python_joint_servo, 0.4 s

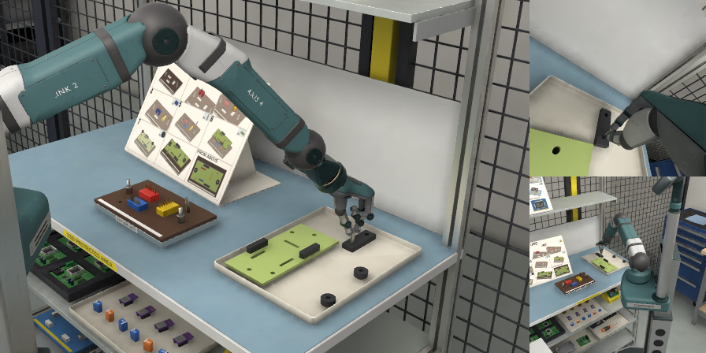R joints 66 60 77 2 0, 360 -639 901, 3 -6 -100, 40 -91 6, 0, tips 15 39 124, 16 56 126, 7 44 69. Torso joints 718. Base. Camera -906 -447 1608, 91 -1 -42, 0 -100 1
arm.servo_j([1.154, 1.049, 1.351, 0.034, 0.001])
arm.gripper.move(0.000)
arm.move_thumb(0.015, 0.039, 0.124)
arm.move_index(0.016, 0.056, 0.126)
arm.move_middle(0.007, 0.044, 0.069)
torso.move(0.718)
base.move(0.000, 0.000, 0.000)

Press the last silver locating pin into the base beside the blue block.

arm.servo_j([1.153, 1.042, 1.354, 0.039, 0.002])
arm.move_thumb(0.016, 0.043, 0.123)
arm.move_index(0.017, 0.053, 0.125)
